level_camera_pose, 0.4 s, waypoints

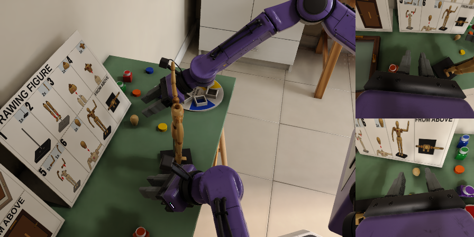R -93 728 787, -81 57 -10, -12 0 99, 52. L -62 677 455, -71 57 40, 48 0 87, 24. Base. Camera 807, 0 71 71, 100 0 0
R477682447419557490488500599052 L484669364429557540548500587024 B500500500

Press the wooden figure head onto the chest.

R475684447419557490488500599052
